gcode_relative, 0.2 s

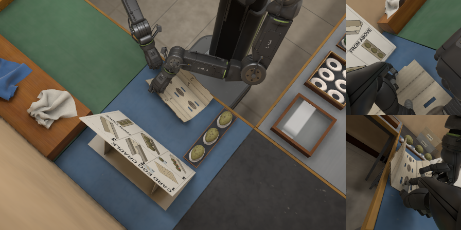R 395 -101 7, 0 3 -100, 35 94 3, 0, tips 28 66 79, 25 93 102, 5 34 54, -8 32 49, -18 31 46. L 470 -22 33, -10 2 -99, -98 18 11, 31, tips 13 -10 91, 12 -72 91, 5 -36 62, -8 -34 55, -18 -33 50. Base. Camera 890 391 1419, -24 -20 -95, -64 77 1

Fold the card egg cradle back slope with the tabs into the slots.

T2 G91 G1 X0.0 Y0.0 Z0.0 A0.0 B0.0 C0.0 S28.0
T2 M100 (index) 0.5 2.3 0.0
